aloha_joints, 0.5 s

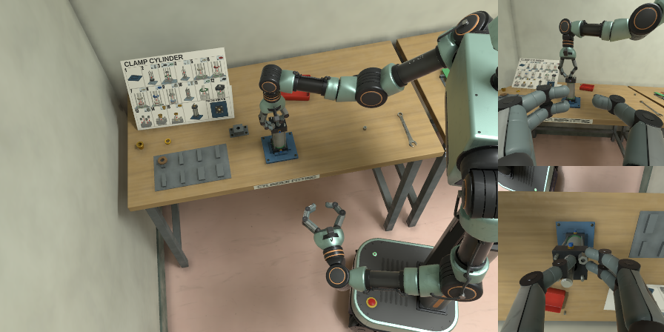R joints 42 -1 54 -1 -96 -24, 628 -225 1044, 0 -1 -100, 91 41 0, 14, tips 0 -16 145, 12 14 146, -12 15 147. L joints -11 11 84 114 -73 -20, 422 94 1081, 37 -92 11, -93 -37 0, 29, tips 0 24 129, 12 -23 131, -12 -23 131. Torso joints 943. Base. Camera 395 754 2317, 19 -52 -84, -97 -21 -9
[-0.189, 0.190, 1.459, 1.982, -1.266, -0.351, 0.23, 0.000, 0.024, 0.129, 0.012, -0.023, 0.131, -0.012, -0.023, 0.131, 0.738, -0.025, 0.941, -0.025, -1.674, -0.412, 0.11, 0.000, -0.016, 0.145, 0.012, 0.014, 0.146, -0.012, 0.015, 0.147, 0.943, 0.000, 0.000, 0.000]

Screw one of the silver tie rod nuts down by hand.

[-0.189, 0.190, 1.460, 1.982, -1.265, -0.351, 0.23, 0.000, 0.024, 0.129, 0.012, -0.022, 0.131, -0.012, -0.023, 0.130, 0.737, -0.025, 0.942, -0.025, -1.672, -0.419, 0.00, 0.000, -0.008, 0.145, 0.012, 0.008, 0.146, -0.012, 0.006, 0.147, 0.943, 0.000, 0.000, 0.000]
